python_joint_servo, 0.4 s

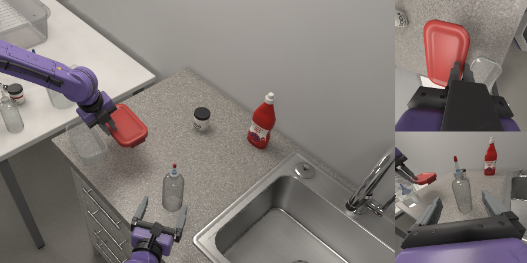R joints 110 62 41 129 -53 45 118, 538 -136 115, 84 53 -13, 53 -85 0, 94. L joints 139 22 29 96 -39 -50 -42, 593 177 125, 31 -6 -95, -94 10 -32, 12. Torso joints 780. Camera 175 -523 975, 52 44 -73, 71 -70 8
right.servo_j([1.924, 1.090, 0.709, 2.245, -0.929, 0.778, 2.062])
right.gripper.move(0.094)
left.servo_j([2.420, 0.391, 0.508, 1.675, -0.682, -0.871, -0.731])
left.gripper.move(0.012)
torso.move(0.780)

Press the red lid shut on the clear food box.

right.servo_j([1.926, 1.090, 0.708, 2.245, -0.926, 0.778, 2.060])
left.servo_j([2.654, 0.661, 0.299, 2.049, -0.930, -0.711, -0.804])
left.gripper.move(0.009)
